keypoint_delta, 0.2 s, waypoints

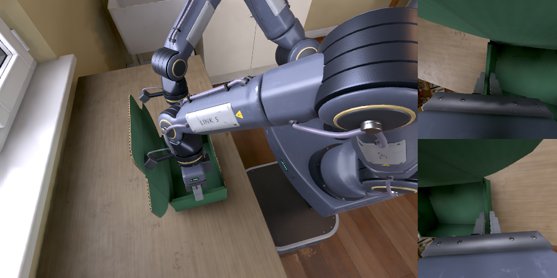R -106 532 427, 3 99 -15, -24 15 96, 10. L -56 534 214, 8 94 -32, -23 33 92, 11. Base. Camera 612, -4 81 59, 100 5 0

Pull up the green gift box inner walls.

R500500500499500504501499495 L502498492500499504495509523 B500500500
